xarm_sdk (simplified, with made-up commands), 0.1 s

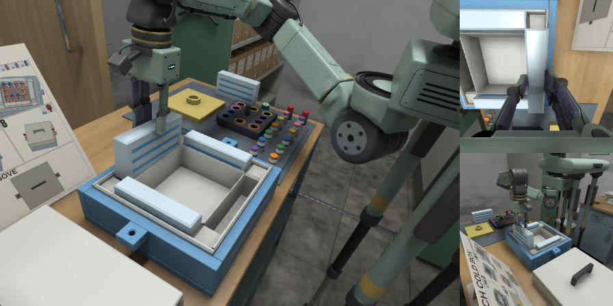R 606 215 972, 0 6 -100, 100 0 0, 33. Base. Camera 281 576 1260, 31 -75 -58, -87 -47 13
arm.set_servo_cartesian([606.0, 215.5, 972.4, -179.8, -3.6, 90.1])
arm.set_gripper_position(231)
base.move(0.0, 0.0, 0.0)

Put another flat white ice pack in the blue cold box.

arm.set_servo_cartesian([606.0, 214.0, 966.4, -179.8, -2.9, 90.1])
arm.set_gripper_position(162)
base.move(-0.1, 0.0, 0.0)
